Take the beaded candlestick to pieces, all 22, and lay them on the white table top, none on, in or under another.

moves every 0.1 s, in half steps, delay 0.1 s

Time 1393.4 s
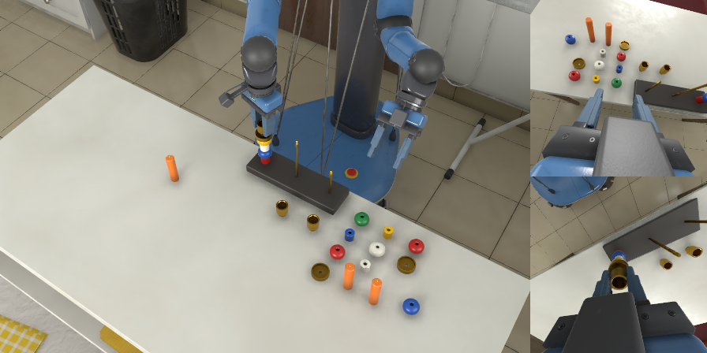C551 R483765501500600501574501433029e485712580 L551766474460570441417500556054e569755582

R500498500500458500500
hold
hold
R500500500
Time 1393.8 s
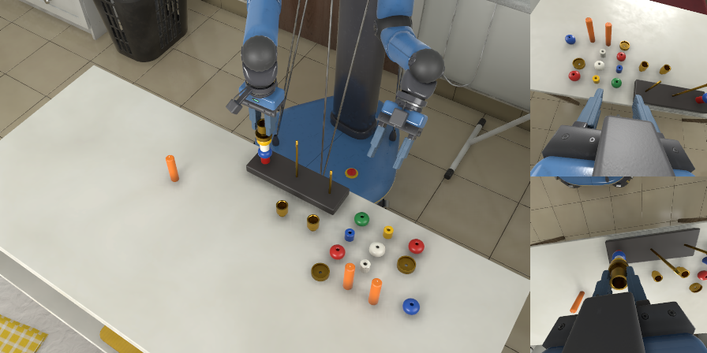C551 R483765501500600501585501448029e485712580 L551766474460570441417500556054e569755582

hold
R500498500
hold
R500496500
hold
R500500500
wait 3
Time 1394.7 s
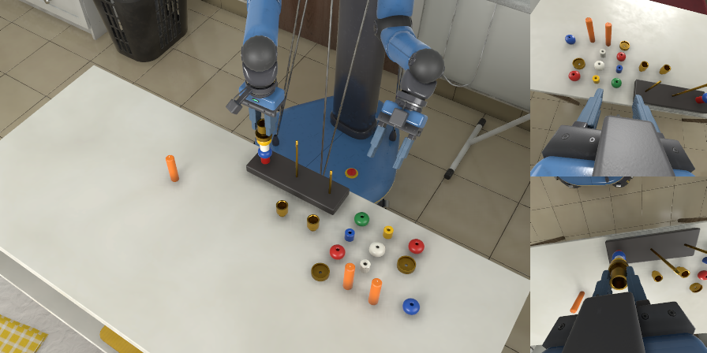C551 R483765501500600501585501448029e485712580 L551766474460570441417500556054e569755582

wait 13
R500500500500500500516
hold
hold
hold
hold
hold
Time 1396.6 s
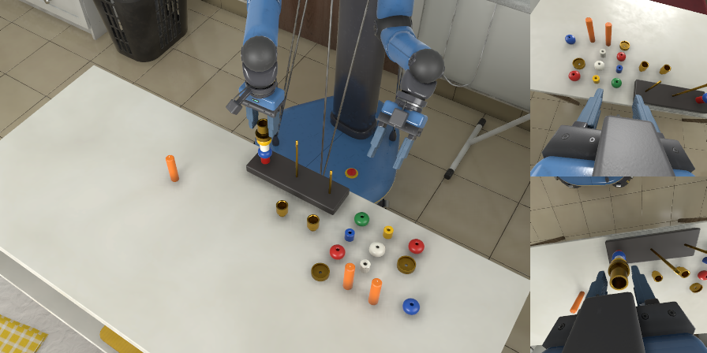C551 R483765501500600501585501448045e485712580 L551766474460570441417500556054e569755582

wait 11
R500498500500508500500
R500498500500530500500
R500500500500552500500
R499500502500560500500
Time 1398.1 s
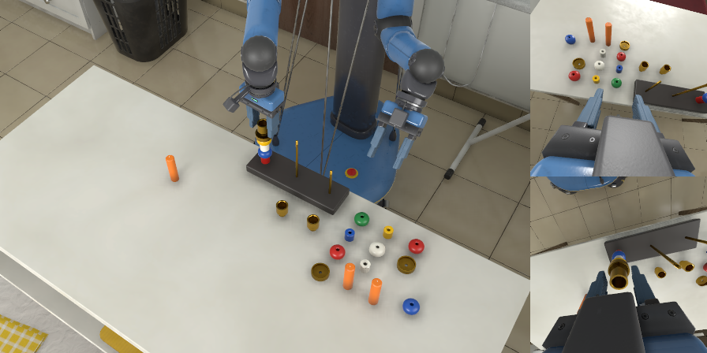C551 R483765501500600501572501430045e485712580 L551766474460570441417500556054e569755582

R499500502500560500500
R500500500500560500500
R500500500502560501500
R500498500502558501500
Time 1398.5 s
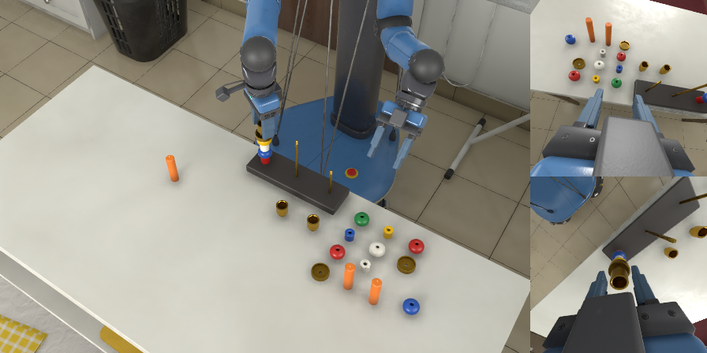C551 R483765501500600502532502405045e485712580 L551766474460570441417500556054e569755582

R502498501500558500500
R502500501500560500500
R499500502500560500500
R500498500500560500500
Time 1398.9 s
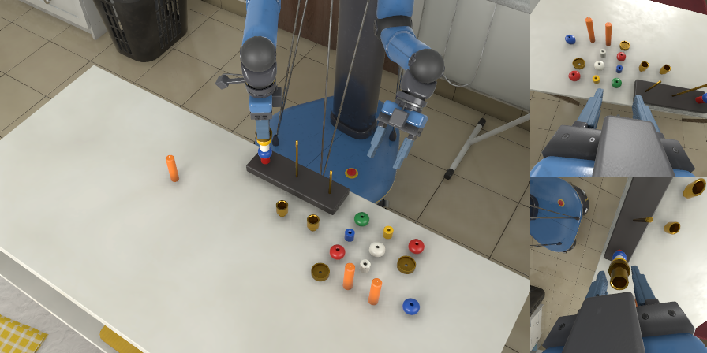C551 R483765501501600501487502401045e485712580 L551766474460570441417500556054e569755582

R500500500502560501500
R500500500502560501500
R500500500499560502500
R500500500499558502500
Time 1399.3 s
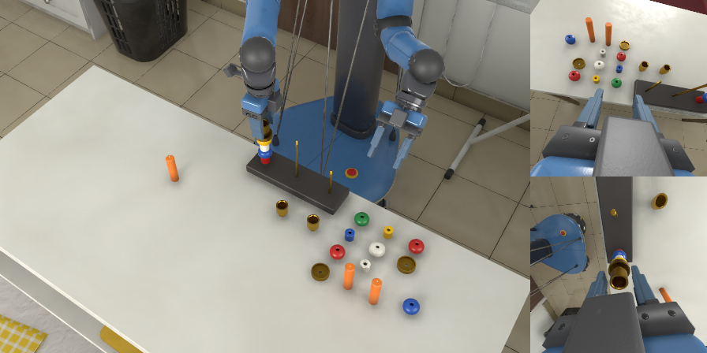C551 R483765501501600501444502417045e485712580 L551766474460570441417500556054e569755582

R500500500500558500500
R500498500500560500500
R500498500500560500500
R500500500500560500500
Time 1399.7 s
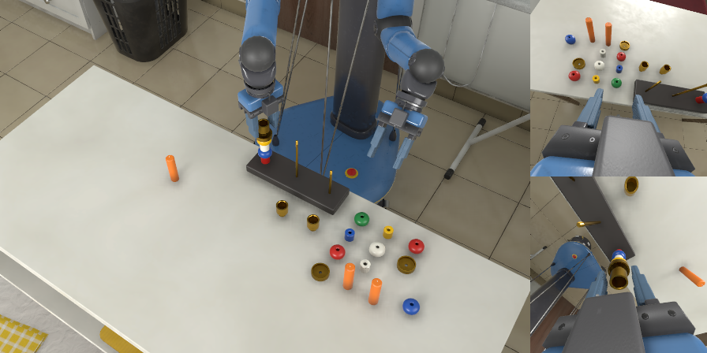C551 R483765501501600501413502451045e485712580 L551766474460570441417500556054e569755582

R500500500500560500500
R500498500500560500500
R500498500500560500500
R499500502500560500500
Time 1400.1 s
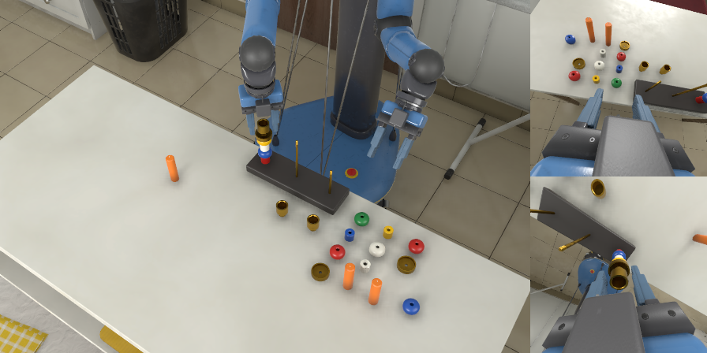C551 R483765501501600500400501496045e485712580 L551766474460570441417500556054e569755582

R501500503500558500500
R502500501502558501500
R501500498502560501500
R501498498500552500500
